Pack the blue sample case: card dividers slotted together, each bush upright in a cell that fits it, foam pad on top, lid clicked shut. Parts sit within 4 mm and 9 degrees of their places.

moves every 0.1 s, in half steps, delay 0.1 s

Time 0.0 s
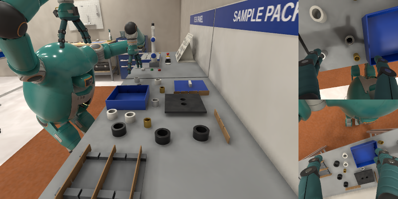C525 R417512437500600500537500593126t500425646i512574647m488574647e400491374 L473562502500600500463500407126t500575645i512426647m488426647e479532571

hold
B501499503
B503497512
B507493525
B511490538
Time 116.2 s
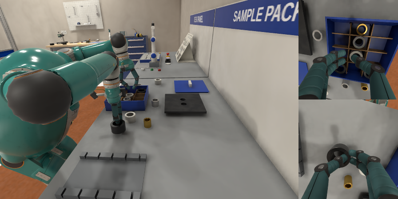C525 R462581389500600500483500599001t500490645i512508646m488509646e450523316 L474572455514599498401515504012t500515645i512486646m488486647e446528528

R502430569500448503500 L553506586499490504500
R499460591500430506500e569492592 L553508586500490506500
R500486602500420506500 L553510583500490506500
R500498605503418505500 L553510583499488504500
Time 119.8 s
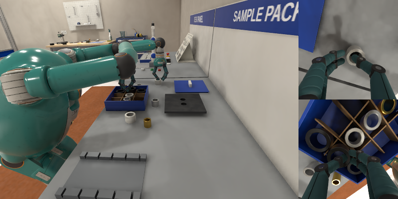C525 R463583468496600498423495436001t500490644i512508646m488509646e473532395 L515587521500600500403500475016t500517645i512484646m488484647e442537536

hold
hold
Rt500518491i500486493m500484492 Lt500496500i500504500m500504500
Rt500506497i500495498m500494498 Li500505500m500505500
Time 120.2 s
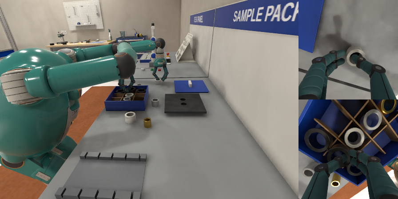C525 R463583468497600497423496436001t500490644i512508646m488509646e473532396 L515587520500600500403500475015t500517645i512484646m488484647e442537536

R500500500t500499500i500501500m500501500 Lt500496500m500505500
Rt500498500i500502500m500502500 Lt500496500i500505500m500505500
Rt500498500i500503500m500503500 Lt500496500i500505500m500505500
Rt500497500i500504500m500504500 Lt500496500i500505500m500505500
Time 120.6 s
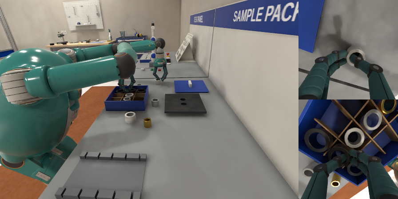C525 R463583468497600497423496436006t500487645i512510646m488511647e473532396 L515587520500600500403500475005t500511645i512490647m488490647e442537536

Rt500495500i500506500m500505500 Lt500501500i500505500m500500499
Rt500496500 Lt500491496i500507497m500508497
Lt500481490i500513493m500515493
Lt500474485i500518490m500520490
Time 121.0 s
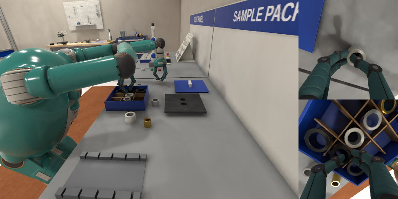C525 R463583468497600497423496436016t500483645i512515646m488516647e473532396 L515587520500600500403500475001t500511645i512493647m488492647e442537536

hold
Lm500520490
hold
R503504505
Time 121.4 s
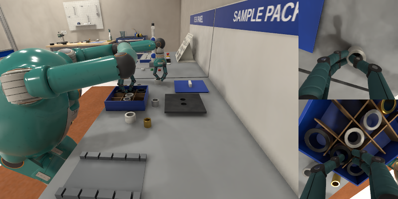C525 R463583468497600497423496436017t500482645i512516646m488516647e473532396 L515587520500600500403500475000t500509645i512494646m488492646e442537536

R506504508
R505484507e497486503 L500496500
R503456497500502500500e498468493 L500490500
R504442464501514498500 L500470500
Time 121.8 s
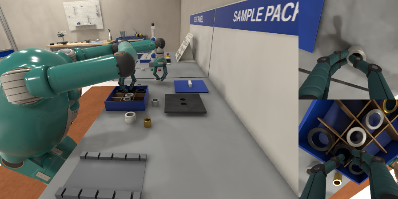C525 R464580469497600497423496436017t500482645i512516646m488517647e473529396 L515587520500600500403500475000t500509644i512494646m488492646e442536536

R505446429501526498500 L497450497500502500500
R507468399501534498500 L484430481500504500500
R507494386498540499500 L467422464498506499500
R508508379498544499500e504502378 L444442442496508499500
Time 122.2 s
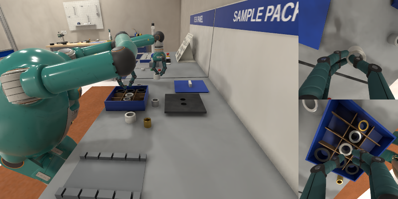C525 R465572449498600499410498457017t500482645i512516646m488517647e475525377 L511573517501600499402501478000t500509644i512494646m488492646e441530537

R507512377500544500500e493500371 L425470424494512500500
R507512377500544500500e480500371 L415492415494514500500e470496535
R507514377500542500500e469500375 L413502414494514500500
R507512386500540497500 L413502414493512499500
